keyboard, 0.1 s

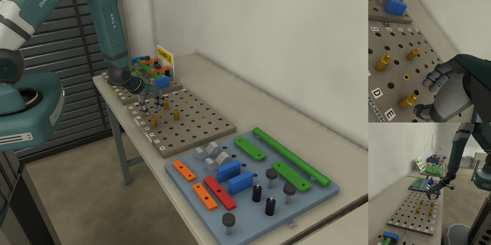R -156 570 984, 4 100 3, 68 -5 73, 35, tips 15 22 124, 24 72 125, 6 72 125. Base. Camera 1529, -3 54 84, 100 6 0

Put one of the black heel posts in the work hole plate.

> d8 r4 s10 e1
